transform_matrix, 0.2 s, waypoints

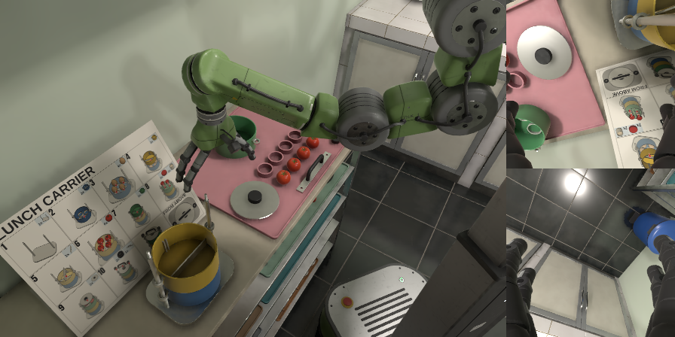R 408 -397 201, 0 0 -100, 42 91 0, 126, tips 18 -74 147, 18 74 147, -18 74 147, -18 -74 147. L 273 559 218, -1 0 -100, -24 97 1, 126, tips 18 87 139, 18 -87 139, -18 -88 138, -18 87 139. Base. Camera -333 711 859, 64 -26 -72, -37 -93 0
right matrix: -0.906 0.423 0.000 0.408 0.423 0.906 0.001 -0.397 0.001 0.001 -1.000 0.201; gripper: 0.126; thumb: 0.018 -0.074 0.147; index: 0.018 0.074 0.147; middle: -0.018 0.074 0.147; ring: -0.018 -0.074 0.147
left matrix: -0.971 -0.240 -0.013 0.273 -0.240 0.971 0.002 0.559 0.012 0.006 -1.000 0.218; gripper: 0.126; thumb: 0.018 0.087 0.139; index: 0.018 -0.087 0.139; middle: -0.018 -0.088 0.138; ring: -0.018 0.087 0.139
base: 0.000 0.000 0.000

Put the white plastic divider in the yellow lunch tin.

right matrix: -0.906 0.424 0.000 0.408 0.424 0.906 0.003 -0.398 0.001 0.002 -1.000 0.201
left matrix: -0.931 -0.365 -0.009 0.312 -0.364 0.931 -0.011 0.520 0.012 -0.007 -1.000 0.213; index: 0.018 -0.087 0.138; ring: -0.018 0.088 0.139
